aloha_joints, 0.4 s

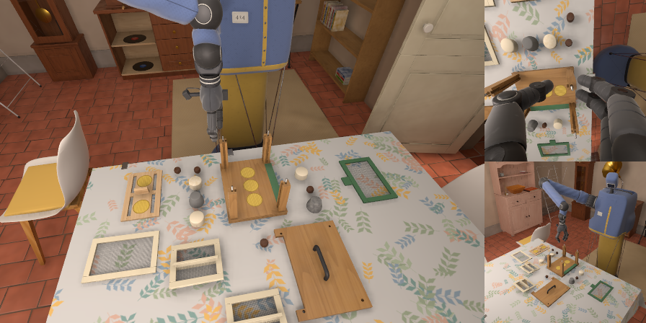R joints 121 43 -120 129 -71 11 1, 614 -211 230, 0 -1 -100, -99 14 0, 42, tips 0 -33 176, 15 31 178, -15 32 178. Torso joints 669. Base. Camera 1288 -224 785, -67 11 -73, 16 99 0
[2.113, 0.747, -2.086, 2.258, -1.232, 0.197, 0.021, 0.28, 0.000, -0.033, 0.176, 0.015, 0.031, 0.178, -0.015, 0.032, 0.178, 0.669, 0.000, 0.000, 0.000]

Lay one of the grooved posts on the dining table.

[2.098, 0.703, -2.055, 2.283, -1.220, 0.205, -0.042, 0.28, 0.000, -0.033, 0.176, 0.015, 0.031, 0.178, -0.015, 0.032, 0.178, 0.669, 0.000, 0.000, 0.000]
